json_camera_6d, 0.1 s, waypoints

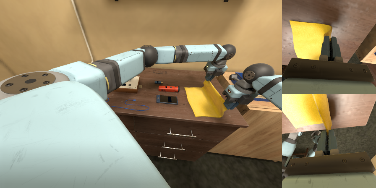R 423 53 495, 0 72 69, 100 4 -4, 4. L 430 -102 657, 1 62 79, 100 4 -5, 4. Camera 1279, 0 -72 -69
{"right": {"position": [0.423, 0.053, 0.495], "rotation": [0.059, -0.689, 0.722, 0.998, 0.041, -0.042], "gripper": 0.004}, "left": {"position": [0.430, -0.102, 0.657], "rotation": [0.064, -0.784, 0.617, 0.998, 0.045, -0.047], "gripper": 0.004}}

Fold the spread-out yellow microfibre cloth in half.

{"right": {"position": [0.391, 0.057, 0.500], "rotation": [0.045, -0.689, 0.724, 0.999, 0.034, -0.030], "gripper": 0.003}, "left": {"position": [0.399, -0.098, 0.661], "rotation": [0.064, -0.793, 0.606, 0.998, 0.046, -0.045], "gripper": 0.002}}
